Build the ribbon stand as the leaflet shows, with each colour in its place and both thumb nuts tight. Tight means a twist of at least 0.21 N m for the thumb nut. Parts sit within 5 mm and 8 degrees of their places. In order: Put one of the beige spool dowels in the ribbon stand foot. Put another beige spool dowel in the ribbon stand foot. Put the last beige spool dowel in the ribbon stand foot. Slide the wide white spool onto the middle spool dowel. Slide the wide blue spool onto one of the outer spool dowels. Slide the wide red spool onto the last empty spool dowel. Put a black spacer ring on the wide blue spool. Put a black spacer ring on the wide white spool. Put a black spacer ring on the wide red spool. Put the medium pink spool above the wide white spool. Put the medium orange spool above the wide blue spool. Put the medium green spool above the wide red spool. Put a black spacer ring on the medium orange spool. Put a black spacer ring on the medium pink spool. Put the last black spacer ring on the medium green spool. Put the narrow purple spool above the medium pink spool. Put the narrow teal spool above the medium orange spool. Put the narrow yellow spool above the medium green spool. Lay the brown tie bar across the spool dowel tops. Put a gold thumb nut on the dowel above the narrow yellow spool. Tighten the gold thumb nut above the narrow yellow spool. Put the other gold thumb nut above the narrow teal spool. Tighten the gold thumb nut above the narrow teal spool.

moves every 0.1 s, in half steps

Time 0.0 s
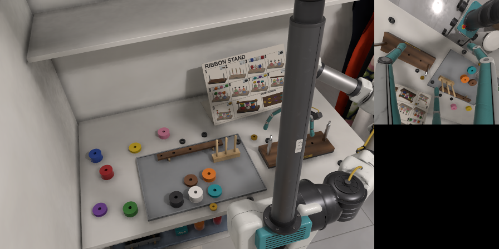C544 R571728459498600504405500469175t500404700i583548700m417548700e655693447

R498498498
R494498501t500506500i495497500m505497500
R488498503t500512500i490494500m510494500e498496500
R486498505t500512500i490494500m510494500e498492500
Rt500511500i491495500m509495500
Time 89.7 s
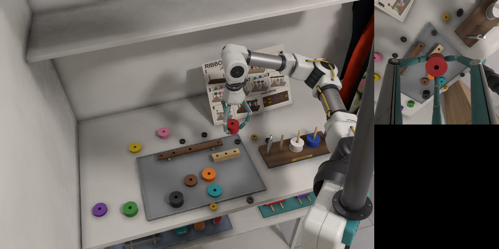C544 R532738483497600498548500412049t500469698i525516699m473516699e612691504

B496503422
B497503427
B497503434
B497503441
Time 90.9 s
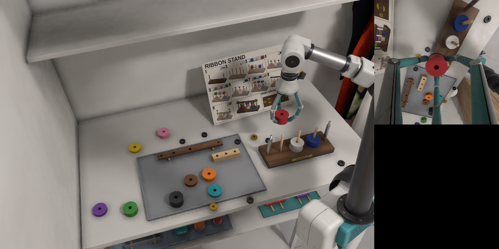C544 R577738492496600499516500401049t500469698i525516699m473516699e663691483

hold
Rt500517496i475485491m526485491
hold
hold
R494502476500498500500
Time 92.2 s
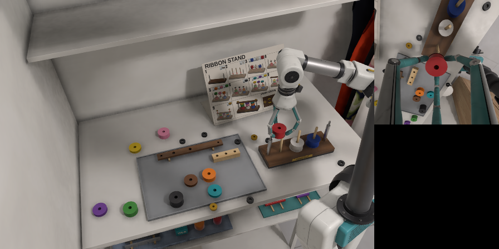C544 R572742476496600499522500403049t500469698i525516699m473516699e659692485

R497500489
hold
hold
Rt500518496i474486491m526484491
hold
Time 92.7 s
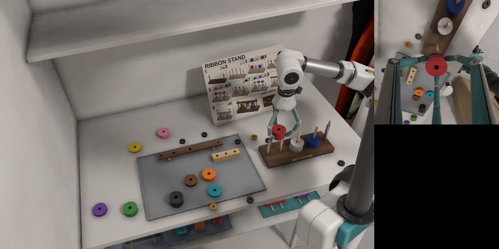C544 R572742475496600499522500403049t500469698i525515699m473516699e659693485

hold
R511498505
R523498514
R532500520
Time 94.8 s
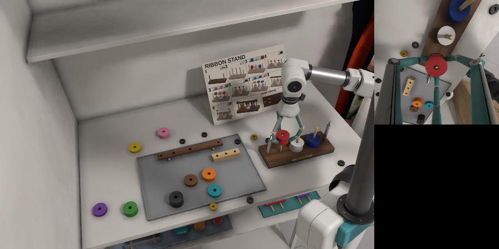C544 R578757480497600499522500402049t500469698i525515699m473516699e668699481

R500586498t500517496i475486491e515524491
R501576496
R500560498t500513498i481489494m519488494
R499540496t500504499i493496498m507496498
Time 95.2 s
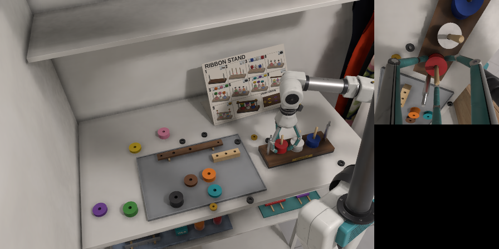C544 R578770480497600499522500402049t500468699i526515699m473516699e669702481

Rt500500499i500501500m500501500
R497508497t500499500i501501500m499501500
Rt500499500i501502500m498501500
Rt500499500m497501500
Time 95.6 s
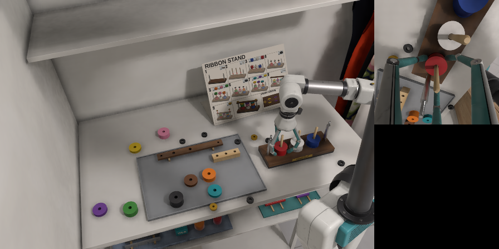C544 R578773480496600499522500403054t500466699i528516699m472517699e669703481

Rt500495500i505504500m495503500
Rt500492500i508505500m494503500
Rt500495501i507503501
Ri503501501m497501501
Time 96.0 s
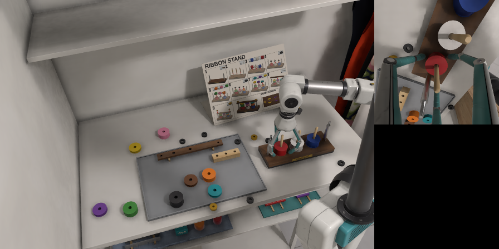C544 R578773480496600499522500403069t500458699i535521699m466520699e669703481

R500494498
R500490498
R499472498
R499444498
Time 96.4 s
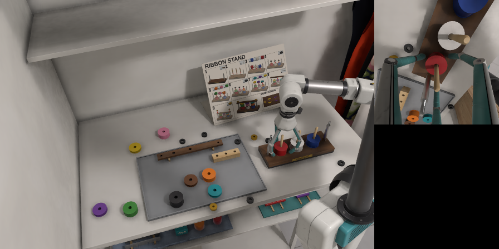C544 R578772480496600499522500403070t500459699i536521700m464520700e669703481

R499410498
R499384496
R499374496
R499378496e488456505
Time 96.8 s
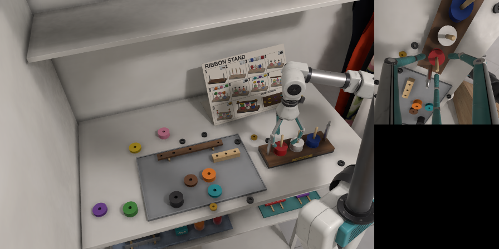C544 R578756480496600499522500402070t500459699i536521700m464520700e668698481

R499402496e486464505
R499440496
hold
hold
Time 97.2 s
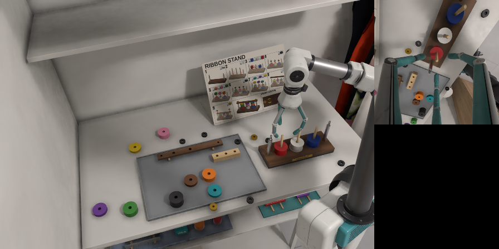C544 R578744480496600499522500403070t500459699i536521700m464520700e666693482

hold
hold
Rt500497501i502501501m497502501
Rt500484503i514508503m486508503
Rt500469503i530517503m470518503
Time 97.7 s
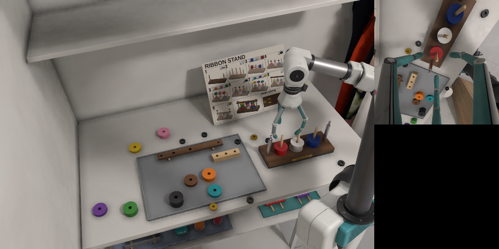C544 R578744480496600499522500403082t500452701i541524701m459524701e666693482

Rt500457500i539522499m461523499
Rt500468497i531518496m469518496
Rt500480496
Rt500492498
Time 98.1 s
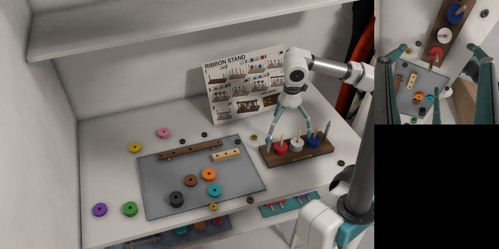C544 R578744480496600499522500403175t500406699i583548700m417548700e666693482

hold
hold
R512486495t500507500i495497500m505497500
R525476490t500513500i490494500m510494500
R547474485500504500500t500512500i490494500m510494500
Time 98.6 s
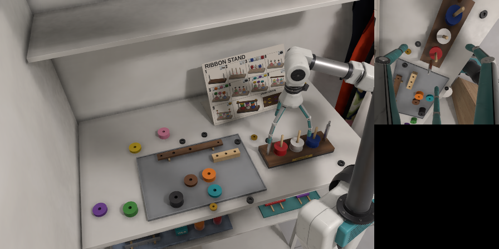C544 R580742479496600499522500402164t500412699i577544700m423544700e667693482

R565480481500506500500t500512500i490494500m510494500
R577490480500508500500t500512500i490494500m510494500
R584496478500506500500t500512500i490494500m510494500
R586500476500508500500t500512500i490494500m510494500
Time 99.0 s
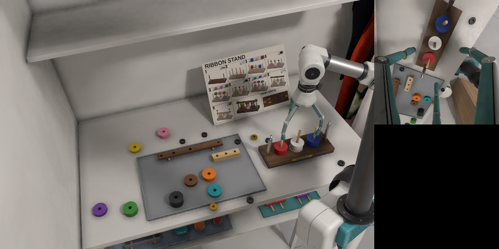C544 R591740477496600499519500402132t500429699i563536700m437536700e678693475

R584502476500508500500t500512500i490494500m510494500
R584504476499508498500t500512500i490494500m510494500
R584506476499508498500t500512500i490494500m510494500
R584508478499508498500t500512500i490494500m510494500
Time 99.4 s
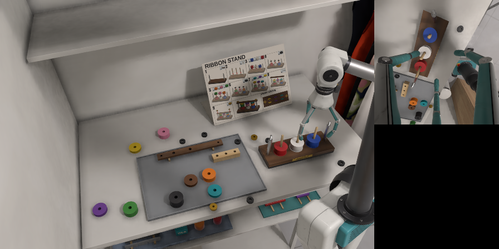C544 R603741474496600499515500401105t500443699i552530700m448530700e691694465

R584510478500508500500t500512500i490494500m510494500
R584512478500508500500t500512491i490494499m510494499
R584516478500508500500t500512480i489494489m511494489
R581522479500506500500t500512471i490494479m510494479
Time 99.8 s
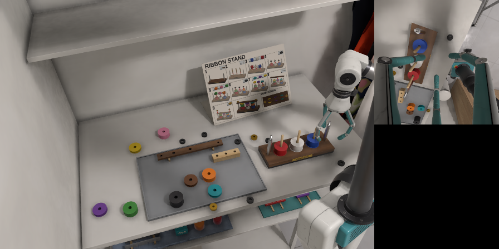C544 R617743471496600499510500401072t500460693i538522698m462522698e704695451

R579528481500508498500t500510479i490495472m510495472
R573540481500508498500t500504490i493496480m507496480e553512404
R565550481500508500500t500502498i498499490m502499490e544510406
R551562484500508500500t500502499i501501501m499501501
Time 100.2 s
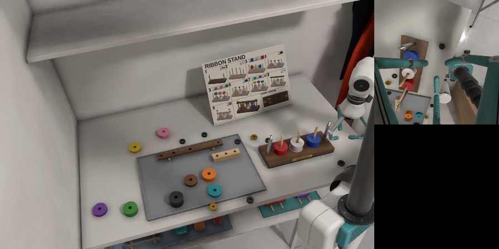C544 R632750468496600499505500400044t500472668i524514668m476514668e713697436

R541572485500508500500t500501500i499500500m501500500
R530580489500508500500
R520584493500508500500
R512586495
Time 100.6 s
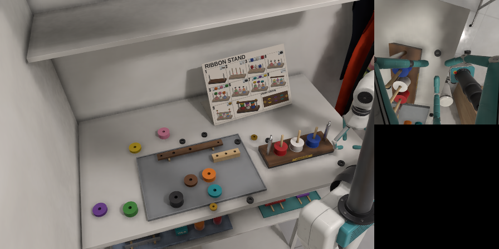C544 R637763467496600499501499400042t500473668i524514668m476514668e717696426

R505584495500506500500e504500484
R501578496502506500500e502502490
R500570498502508500500e501506494
R500558498e501502496
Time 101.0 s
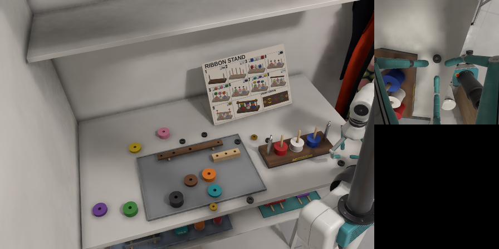C544 R638777467496600499497499400042t500473668i524514668m476514668e717696424

R500546498
R499532498
R499520498
R499510498
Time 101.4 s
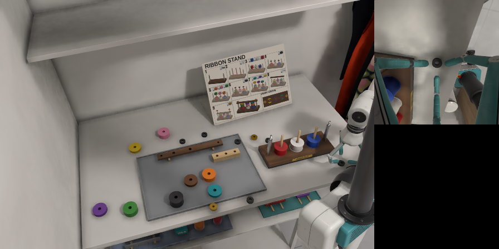C544 R638783467496600500496500400042t500473668i524514668m476514668e717696425

R499504498
hold
hold
R499498498
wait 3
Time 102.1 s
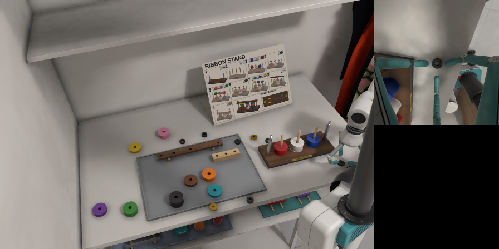C544 R638784467496600500496500400042t500473668i524514668m476514668e717696425

R503516497
R507532498
R507536498
R503524497
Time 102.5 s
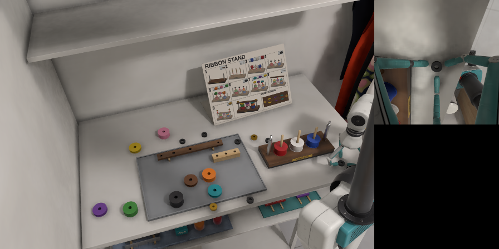C544 R639788467496600500496500400042t500473668i524514668m476514668e717696425

hold
hold
hold
R500500498t500503500i498498500m502498500
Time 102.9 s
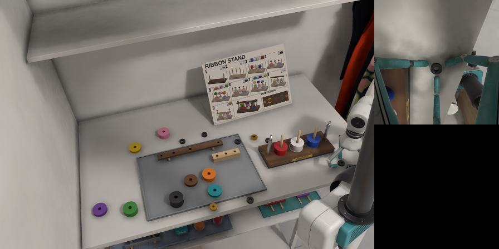C544 R639790467496600500496500400042t500473667i524514668m476514668e717696425

R500502498t500505500i496497500m504497500
Rt500505500i496497500m504497500
Rt500505500i495497500m504497500
Rt500504501i495498500m505498500
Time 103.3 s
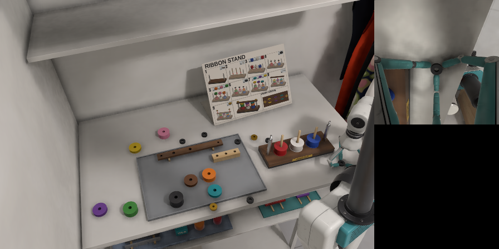C544 R639790467496600500496500400028t500480667i518510667m482510668e717696425

Rt500504501i496498500m505498500
Rt500504501i496498500m504498500
Rt500500501i499499499m501499499
R499494496t500502498i496498497m504498497
R499484496t500504497i493496496m507496496
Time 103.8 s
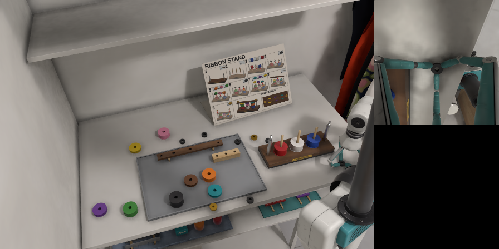C544 R639790467496600500496500400024t500482667i516509668m484509668e717696425

R499456498500498500500t500506497i492495496m508496496
R496424499500496500500
R491394504500492500500e501506494
R484376508500490500500e495510511
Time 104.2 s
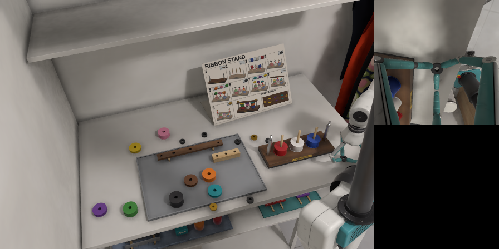C544 R639780467496600500498500400022t500483666i515509667m485509667e718695424

R466372522500488500500
R450378535498488500500
R426396548499488498500
R411416558499488498500
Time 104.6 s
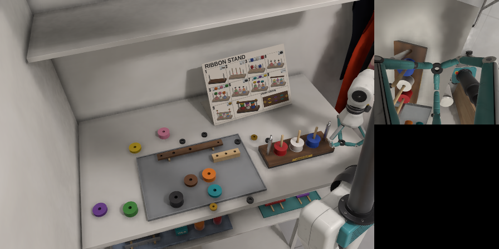C544 R632760472496600499504500400022t500483666i515509667m485509667e713696435

R399434565500486500500
R397450565500486500500
R407466557
R423480545502494500500
